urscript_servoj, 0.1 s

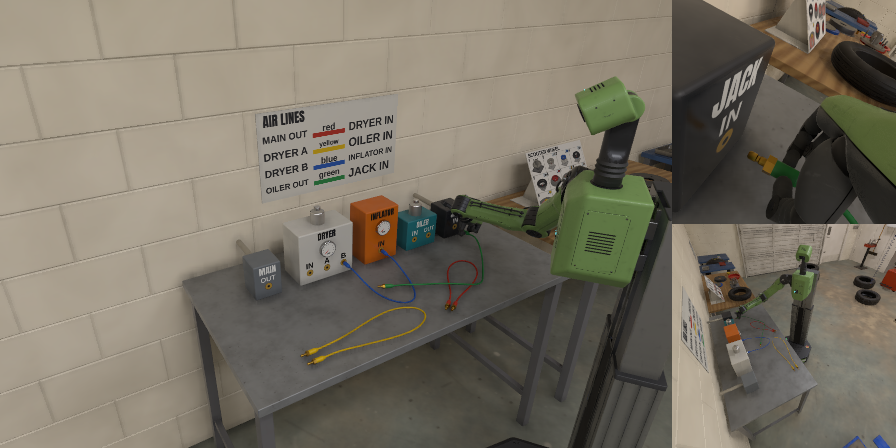R joints 15 44 69 -92 110, 413 -621 33, 13 -16 -98, -53 -85 6, 3, tips 18 34 106, 18 58 108, 7 45 62, -10 44 55. Torso joints 778. Base. Camera 228 1229 986, 34 -83 -45, -93 -38 0
servoj([0.2562, 0.7623, 1.2026, -1.6042, 1.9278])
rq_move(248)
set_thumb([0.018, 0.034, 0.106])
set_index([0.018, 0.058, 0.108])
set_middle([0.007, 0.045, 0.062])
set_ring([-0.010, 0.044, 0.055])
set_torso([0.778])
set_base([0.000, 0.000, 0.0000])

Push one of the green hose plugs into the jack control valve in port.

servoj([0.3464, 0.7462, 1.0920, -1.5976, 1.9477])
rq_move(255)
set_thumb([0.019, 0.042, 0.102])
set_index([0.020, 0.050, 0.103])
set_base([0.000, 0.000, 0.0001])
